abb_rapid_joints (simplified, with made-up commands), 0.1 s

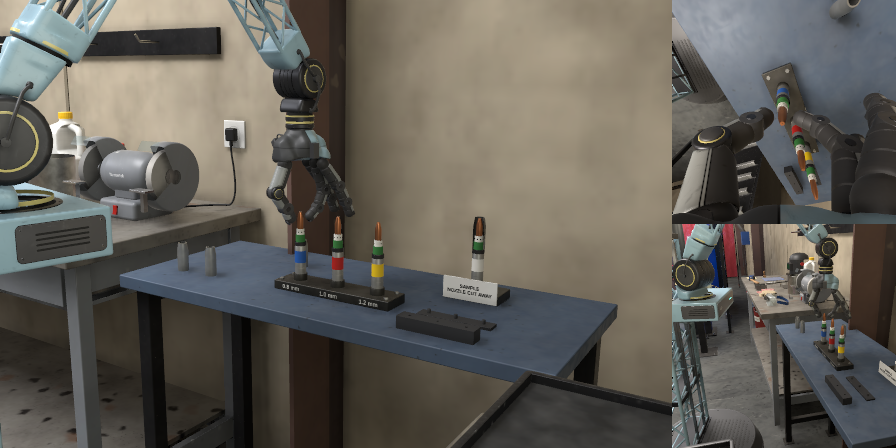R joints 16 27 14 116 -10 38 15, 632 -49 165, 0 0 -100, 98 -18 0, 24, tips 0 -25 175, 30 104 172, 0 22 176, -30 104 172. Torso joints 560. Camera -339 -1160 449, 68 70 -20, 72 -69 0
MoveAbsJ [16.1,26.6,13.8,116.2,-10.3,38.2,15.0], v10, fine, tool0;
g_MoveTo 24.2;
Set_thumb [0.0,-25.3,175.1];
Set_index [30.3,104.5,171.6];
Set_middle [0.0,22.2,176.3];
Set_ring [-30.3,103.9,172.1];
Set_torso [560.0];

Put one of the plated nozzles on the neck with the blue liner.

MoveAbsJ [14.4,27.7,13.9,114.0,-10.5,39.5,16.0], v100, fine, tool0;
g_MoveTo 38.7;
Set_thumb [0.0,-32.5,175.6];
Set_index [30.3,119.1,161.2];
Set_middle [0.0,29.7,177.7];
Set_ring [-30.3,118.0,162.2];
